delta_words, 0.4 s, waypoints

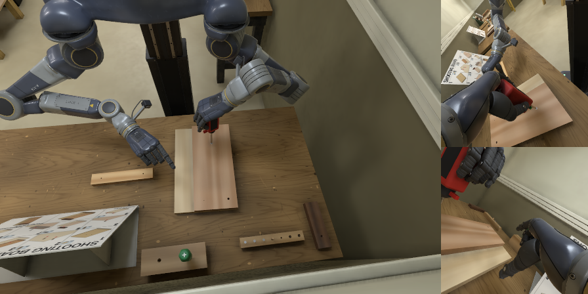R -166 697 304, 47 77 -44, 56 -64 -52, 71, tips 16 -12 123, 15 105 124, 6 43 74, -10 40 66, -21 39 59. L -18 629 426, -2 100 1, 100 2 9, 31, tips 32 -24 123, 20 -73 126, 4 -67 124, -12 -60 121, -27 -85 110. Base. Camera 819, 2 89 46, 100 -2 0

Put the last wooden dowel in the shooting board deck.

R right 0t500500500i500500500m500500500r500500500l500500499 L up 3 tipaway 0 close 15t493459482i501529491m501510496r500497501l500500500 B500500500
